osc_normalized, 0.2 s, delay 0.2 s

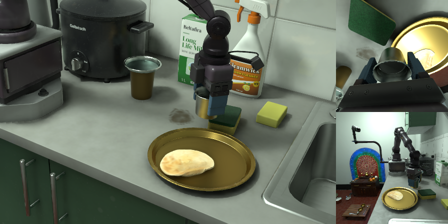R 481 124 91, 0 0 -100, 77 -64 0, 67. Camera 806 -708 552, -40 78 -49, 87 49 6

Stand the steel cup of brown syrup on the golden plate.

[0.135, -0.108, -0.045, 0.000, 0.000, 0.000, -0.21]
